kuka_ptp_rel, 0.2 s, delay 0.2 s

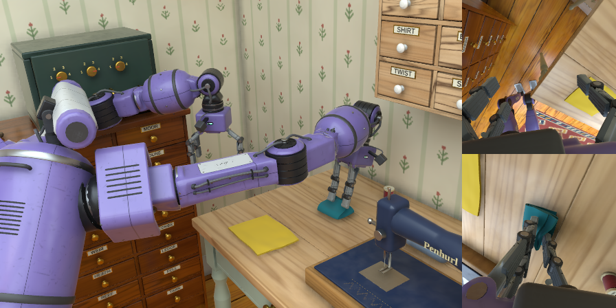R joints 87 94 -44 42 97 -114 -76, 518 -646 46, -26 22 -94, 72 -60 -35, 16. L joints 142 14 -68 66 -84 101 -96, 546 -270 137, 0 0 -100, 0 -100 0, 128. Torso joints 207. Camera -704 -678 714, 88 26 -39, 25 -97 -7

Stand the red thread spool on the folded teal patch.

R: PTP_REL {A1 7.28, A2 -0.91, A3 -8.16, A4 -4.26, A5 0.38, A6 0.03, A7 -2.46}
R: GRIP(41.3)
L: PTP_REL {A1 -0.12, A2 0.03, A3 -0.03, A4 0.17, A5 -0.04, A6 -0.08, A7 0.10}
SET_torso({t1 1.0})
